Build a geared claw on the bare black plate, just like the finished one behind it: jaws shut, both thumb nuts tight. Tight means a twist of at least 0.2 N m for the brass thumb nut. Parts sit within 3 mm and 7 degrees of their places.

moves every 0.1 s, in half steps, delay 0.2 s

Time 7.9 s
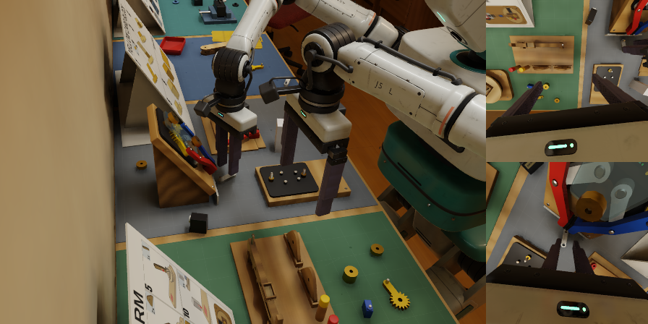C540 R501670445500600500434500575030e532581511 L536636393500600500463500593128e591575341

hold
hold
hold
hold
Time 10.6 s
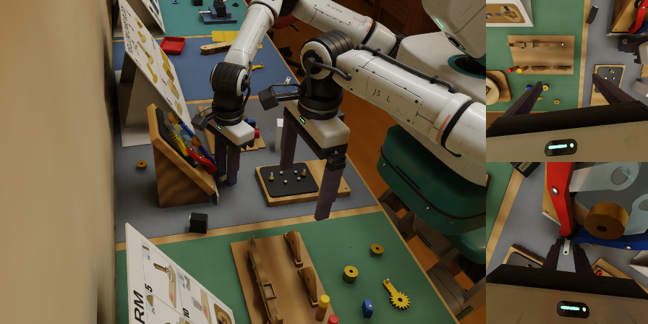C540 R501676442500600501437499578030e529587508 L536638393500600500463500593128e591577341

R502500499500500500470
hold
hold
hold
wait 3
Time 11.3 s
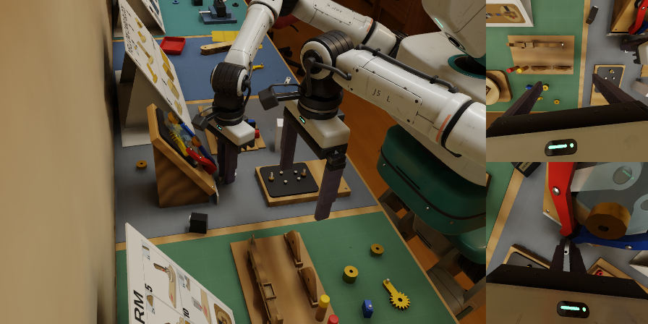C540 R501676442500600501437499578011e529587508 L536638393500600500463500593128e591577341

hold
R503482505500502500500
R509458511500504500500
R515436517498510501500
R519426519500518500500
R522428520499526498500
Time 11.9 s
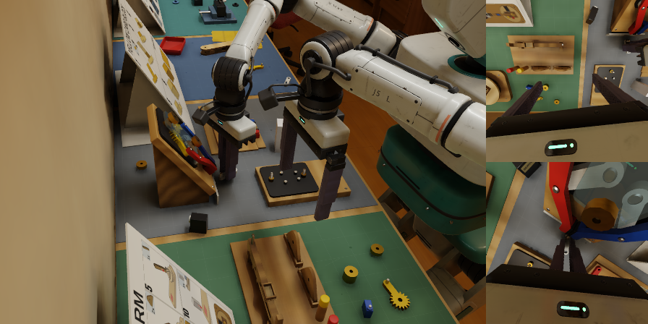C540 R502672443500600501438499579011e531584510 L536638393500600500463500593128e591577341

R523438518499532498500
R522454517502536499500
R519468512502536499500e515486512
R513478509502534499500
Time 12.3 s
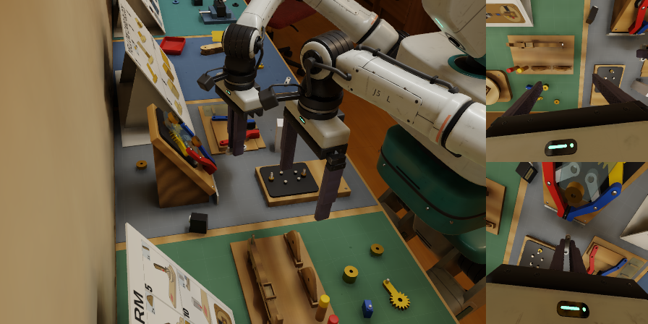C540 R506657447499600499454500589011e536577516 L536638393500600500463500593128e591577341

R510482508500534500500
R509484506500536500500
R507488507500536500500
R506490506501534497500 L500500500
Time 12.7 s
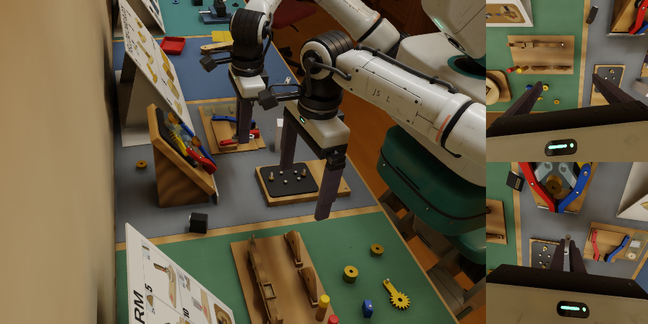C540 R509651450499600500479500598011e540574518 L536638393500600500463500593128e591577342

R507490503499534498500
R506490501500536500500
R507492503500536500500e501502506
R507492503500534500500e495512510
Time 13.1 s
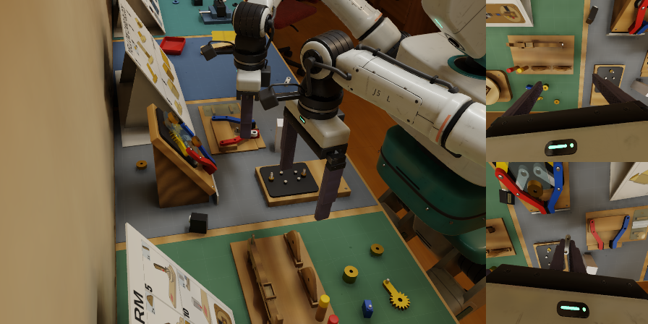C540 R511648451500600500506500600011e542571519 L536638393500600500463500593128e591577342

R506494506500534500500e498506508
R505494504500534500500
R504494502500534500500
R504494500500534500500
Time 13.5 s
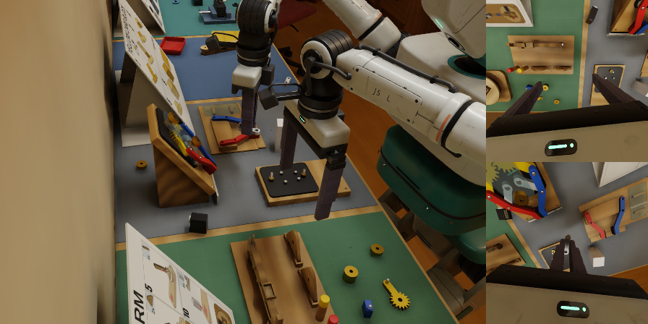C540 R512647452500600500533500594011e542572521 L536638393500600500463500593128e591577342

R506494501500536500500e501500502
R504496502500536500500e497510507
R504496502500534500500
R506496501500534500500
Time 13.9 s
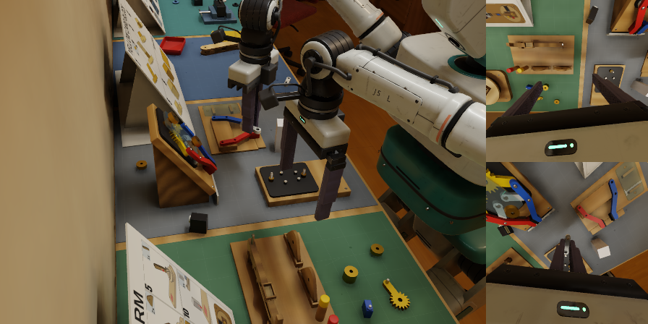C540 R513645452500600500557500582011e543570521 L536638393500600500463500593128e591577342

R506496501500534500500
R503498501500526500500
R500498500500518500500
hold
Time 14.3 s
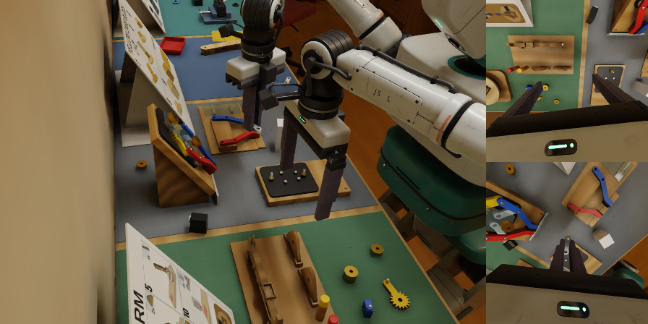C540 R514644453500600500577500564011e544570521 L536638393500600500463500593128e591577342

R500498500500502500500
hold
hold
R511504498500508500500e495508503
R521508496500516500500e494510506
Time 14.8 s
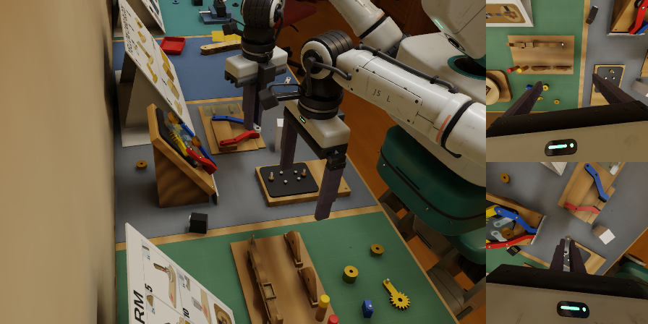C540 R514644453500600500582500558011e545569521 L536638393500600500463500593128e591577342

R529510494500524500500e494508506
R535510492500530500500e500502504
R540514492499532498500
R542516492499532498500
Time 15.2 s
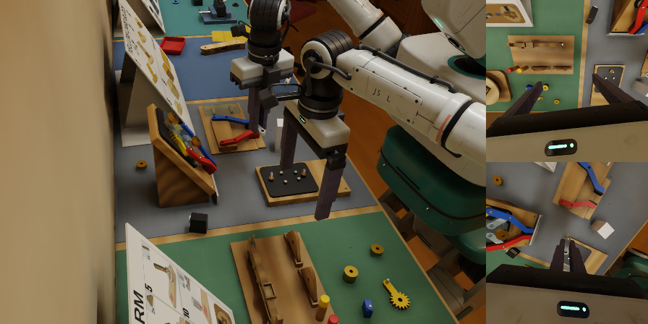C540 R518645452500600500588500548011e544570522 L536638393500600500463500593128e591577342

R543518494500532500500e503498501
R543520494500532500500e495506503
R541522493499532498500e494504499
R541526493499532498500e499498494
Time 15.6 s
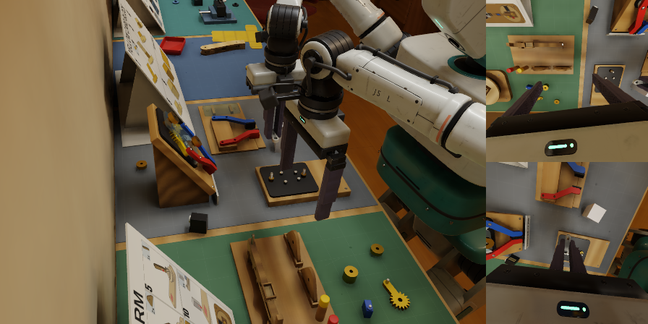C540 R527649450500600500597500525011e545569522 L536638393500600500463500593128e591578342

R541536493500530500500e490508492
R540542492500528500500e485514488
R531548493499524498500e487510487
R521548496499518498500e489506486
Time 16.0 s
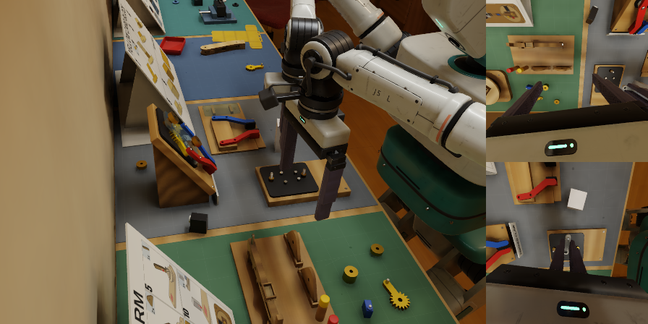C540 R536655449500600500600500502011e544570521 L536638393500600500463500593128e591577342

R513540499499510498500e491506489
R507528500e493506493
R502514499e495504496
Re499502498
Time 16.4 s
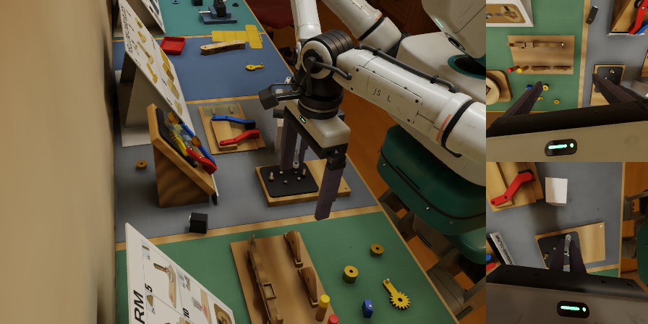C540 R542665448501600500599499488011e541571518 L536638393500600500463500593128e591577342

hold
hold
hold
R501502502
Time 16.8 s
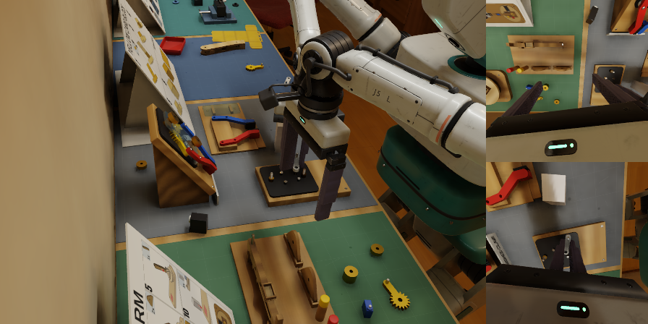C540 R542667448501600500599499488011e540572518 L536638393500600500463500593128e591578342

R501504502
R501506502501502502500
R501506502
R500504500500500500500
R498504501
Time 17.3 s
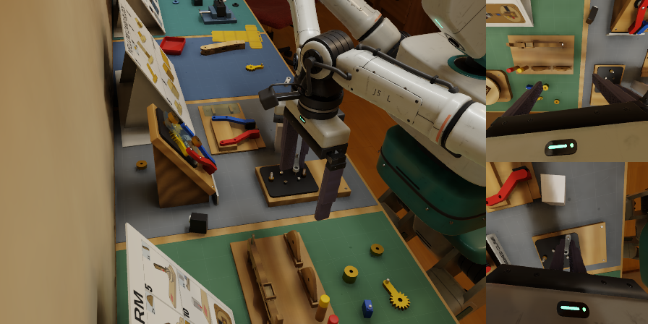C540 R542668448501600500599499487011e540572517 L536638393500600500463500593128e591577342

R498504501
R500506500
hold
R500498500
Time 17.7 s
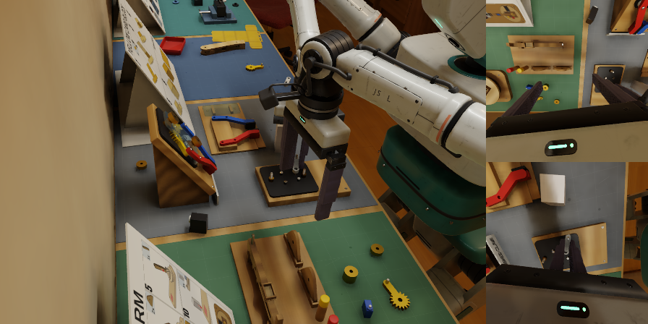C540 R542668448501600500599499487011e540572517 L536638393500600500463500593128e591577342

hold
R498498501
hold
R500500500
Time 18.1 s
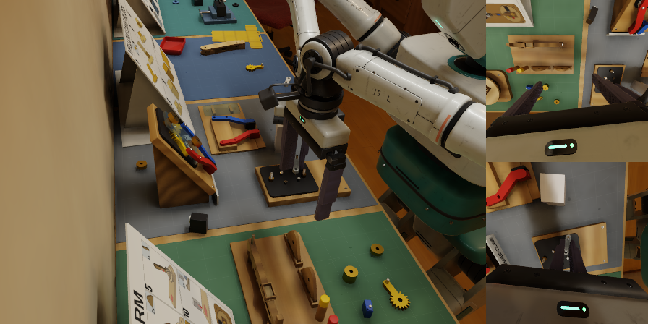C540 R542668448501600500599499487011e540572517 L536638393500600500463500593128e591577342

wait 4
R502502499
hold
R500504500
R500504500
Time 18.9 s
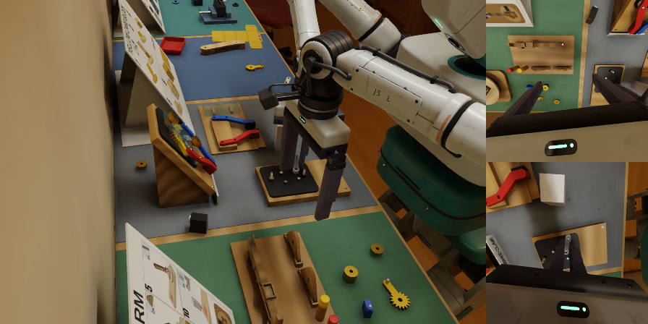C540 R542669448501600500599499487011e540572517 L536638393500600500463500593128e591577342

R500504500
R500504500
R500506500
R500506500
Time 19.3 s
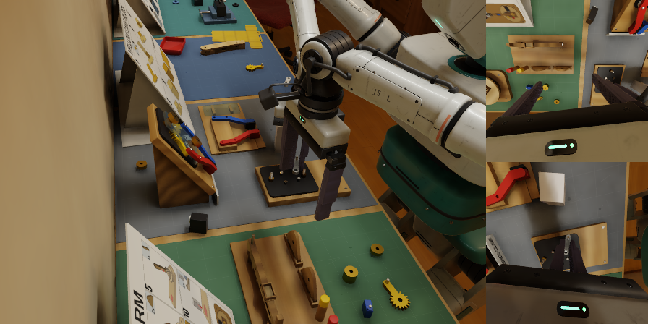C540 R542669448501600500599499487011e540572517 L536638393500600500463500593128e591577342

R500504500
R500504500
hold
R500500500
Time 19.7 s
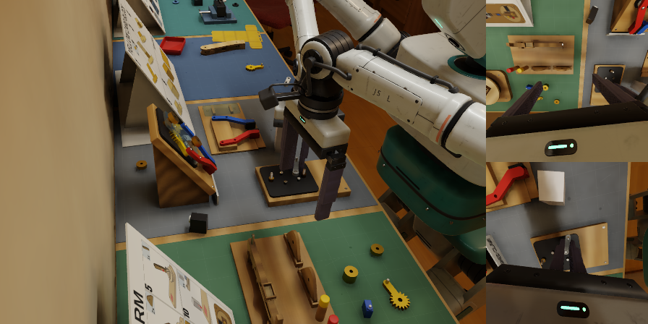C540 R542670448501600500599499487011e540573516 L536638393500600500463500593128e591577342

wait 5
R500500500500500500514
R500500500500500500510
hold
hold
hold
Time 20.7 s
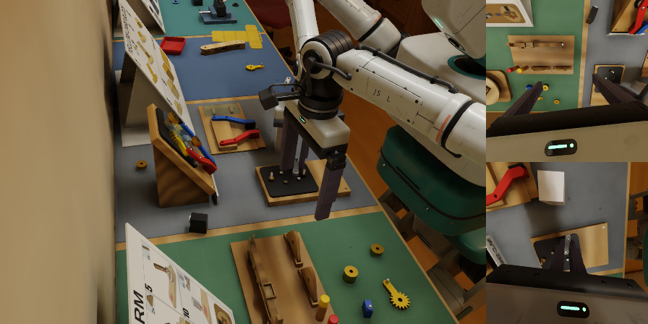C540 R542670448501600500599499487011e540573516 L536638393500600500463500593128e591577342

hold
hold
hold
R500482500
R500460500e506500517
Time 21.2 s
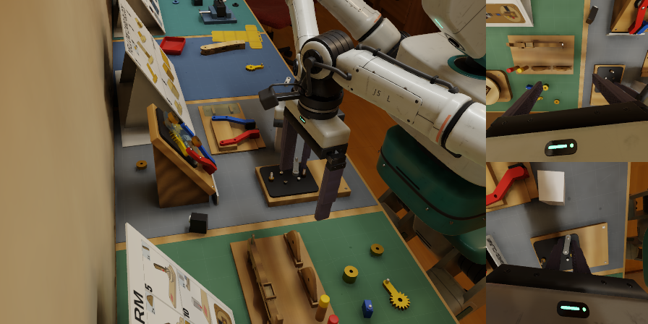C540 R542670448501600500599499487021e540573516 L536638393500600500463500593128e591577342

R502440503500502500500e508504528
R502428511500504500500e517496532
R500426519500508500500e526488534
R501430525500510500500e528488537
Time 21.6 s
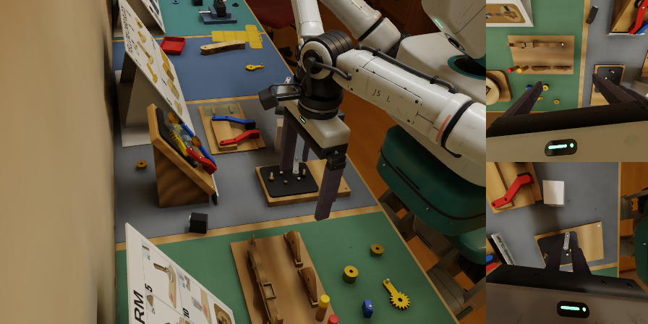C540 R542660449501600500599499486021e541573520 L536638393500600500463500593128e591577342

R501434535500516500500e530492540
R500440542502520499500e532498544
R502458541502518499500e526502538
R503478531502514499500e518504529
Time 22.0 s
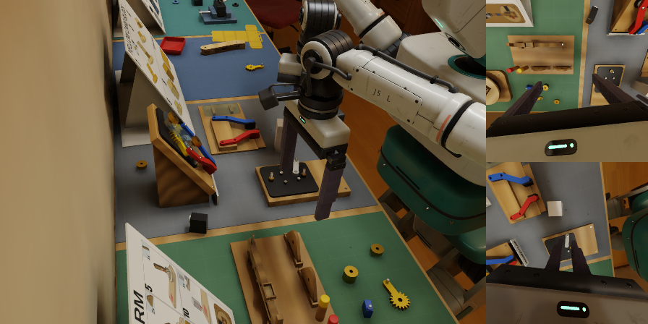C540 R543645455500600499597500476021e547570529 L536638393500600500463500593128e591577342

R502492518503508501500e508502514
hold
hold
R500500500500500500500
